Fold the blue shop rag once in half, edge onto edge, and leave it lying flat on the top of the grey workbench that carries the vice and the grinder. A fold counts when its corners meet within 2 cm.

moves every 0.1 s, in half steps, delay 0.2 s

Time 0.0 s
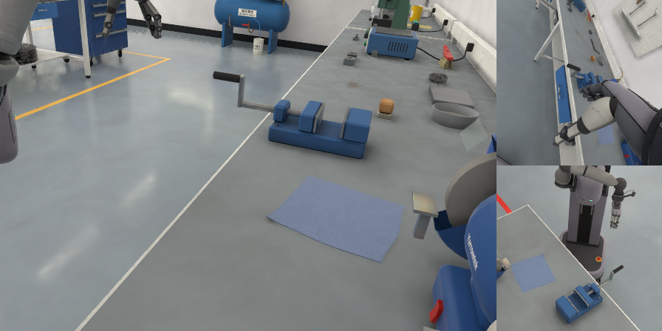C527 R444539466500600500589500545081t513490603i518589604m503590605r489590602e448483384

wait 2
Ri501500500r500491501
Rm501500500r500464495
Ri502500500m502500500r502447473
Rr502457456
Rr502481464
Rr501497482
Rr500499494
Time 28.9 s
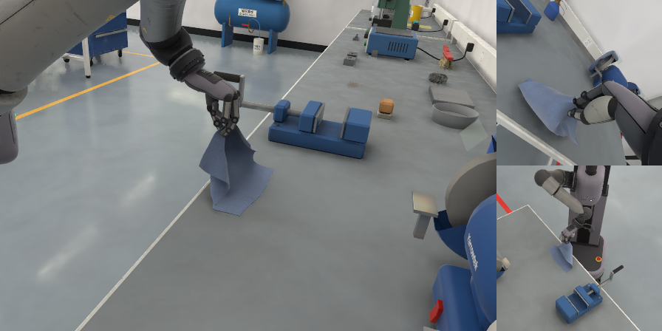C527 R496570422515599496592484464000t513533605i521539604m506538605r491536547e474499364

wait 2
R500498500500500498500
R506484499499500494500
R514468498497498490500
R523450494494498485500e491486487
R531434491494496483500
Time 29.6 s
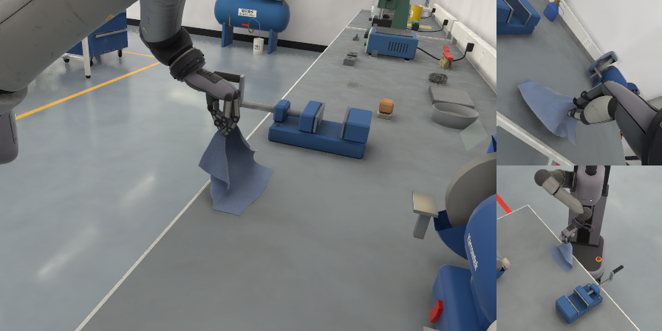C527 R497570422516599496592484464000t513533605i521539604m506538605r491536547e474499364

R544422489492496481500
R552414486492496479500
R564412483490496479500
R573418480490494479500
R583430477490494479500
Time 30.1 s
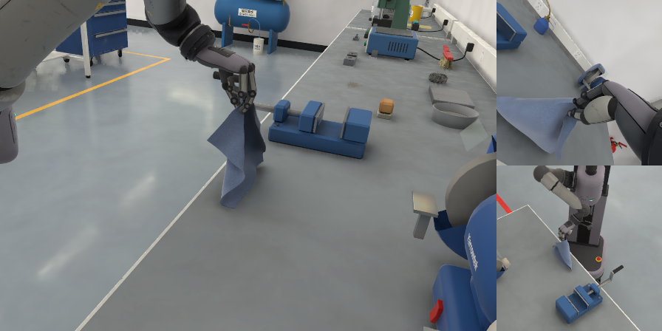C527 R505556420528596492590471467000t513532605i521539604m506538605r491536547e472495360

R591442474493494477500
R598458471493496477500
R602472471493494477500
R596486472492496479500
R585496477492496479500
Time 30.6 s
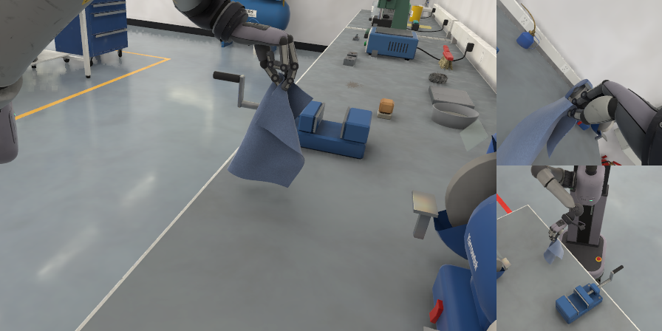C527 R522544415541590488586457472000t513532605i521539604m506538605r491536547e470493355

R570502482492496481500
R554504486494496483500
R535504490495496487500
hold
hold
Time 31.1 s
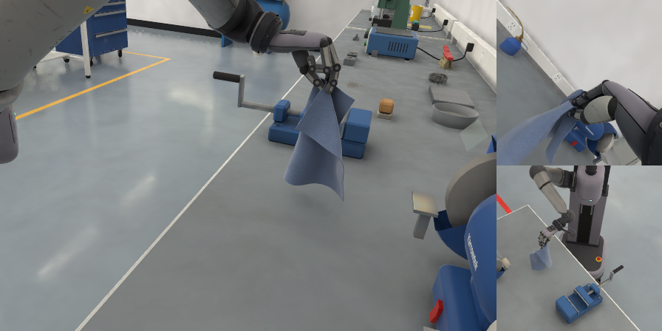C527 R538544410552584485581446477000t513532605i521539604m506538605r491536547e472496354

hold
hold
hold
hold
hold
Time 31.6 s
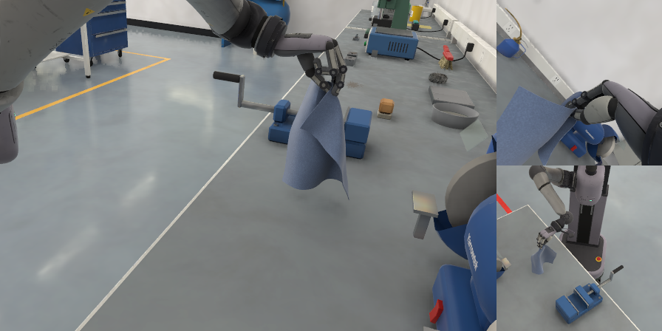C527 R540544410554583485580444478000t513532605i521539604m506538605r491536547e473497353

hold
hold
hold
hold
hold
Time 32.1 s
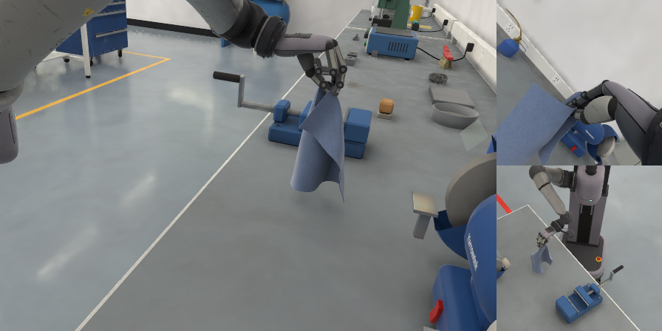C527 R540544410554583485580444478000t513532605i521539604m506538605r491536547e473497353

hold
hold
hold
hold
hold
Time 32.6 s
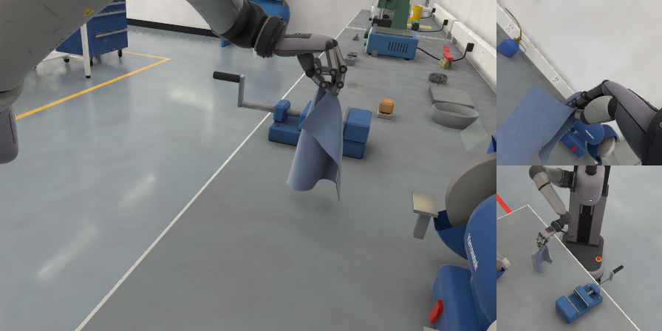C527 R540544410554583485580444478000t513532605i521539604m506538605r491536547e473497353

hold
hold
hold
hold
hold
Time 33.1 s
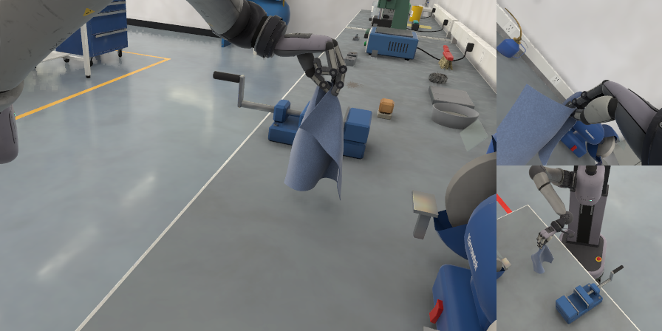C527 R540544410554583485580444478000t513532605i521539604m506538605r491536547e473497354

hold
hold
hold
hold
hold
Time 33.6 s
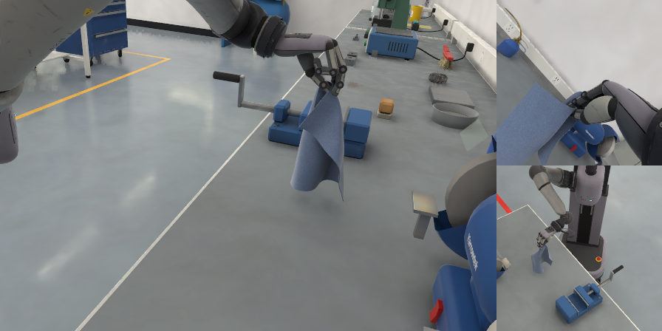C527 R540544410554583485580444478000t513532605i521539604m506538605r491536547e473497354

hold
hold
hold
hold
hold
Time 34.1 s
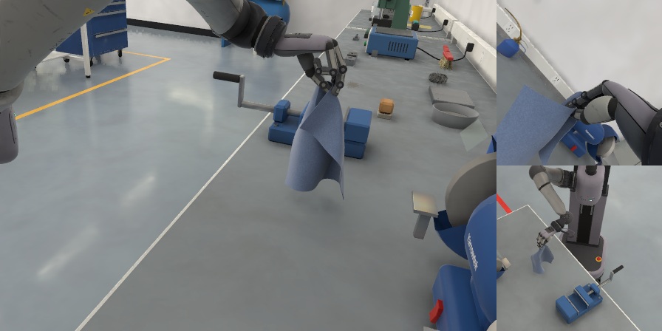C527 R540544410554583485580444478000t513532605i521539604m506538605r491536547e473497354

hold
hold
hold
hold
hold
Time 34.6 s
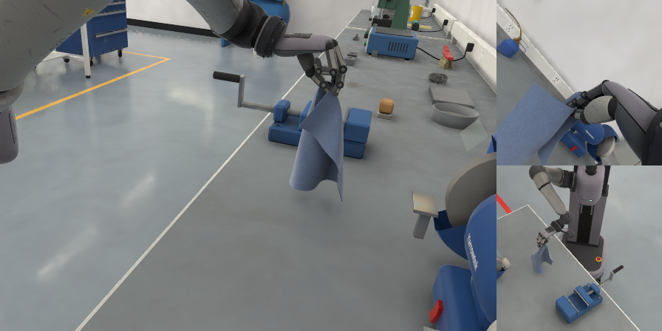C527 R540544410554583485580444478000t513532605i521539604m506538605r491536547e473497354

hold
hold
hold
hold
hold
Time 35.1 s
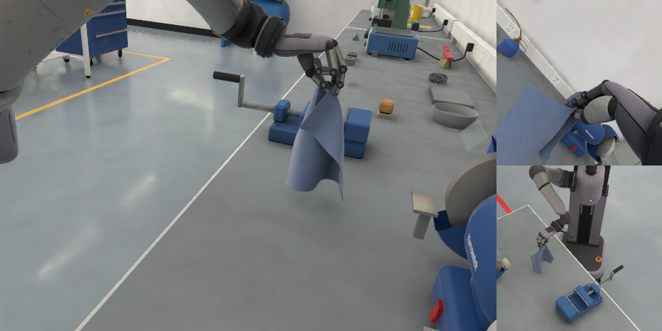C527 R540544410554583485580444478000t513532605i521539604m506538605r491536547e473497354

hold
hold
hold
hold
R506496501500516500500
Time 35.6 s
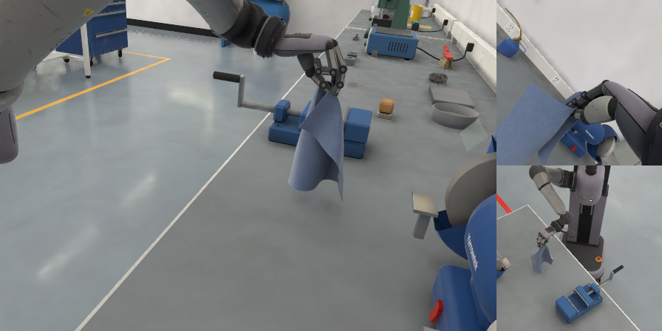C527 R540544410554583485580444478000t513532605i521539604m506538605r491536547e473497354

R516496498500532500500
R527496497500544500500
R532498498500550500500
R533500496500552500500
R531500495500552500500
R527502495498552500500
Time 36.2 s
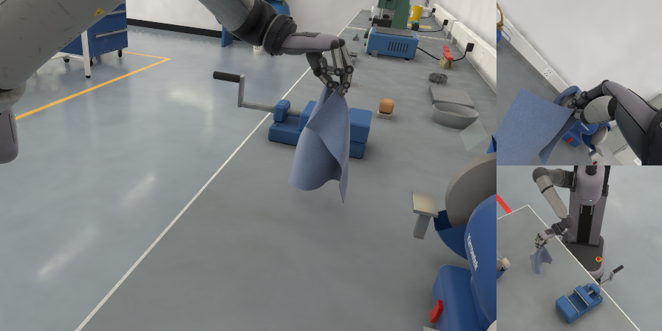C527 R543544409550583475574444464000t513532605i521539604m506538605r491536547e474498362

R519504496498550500500
R506506499498544500500
R490508501500534498500
R469512507e491502529
R451516511500502498500e481476512
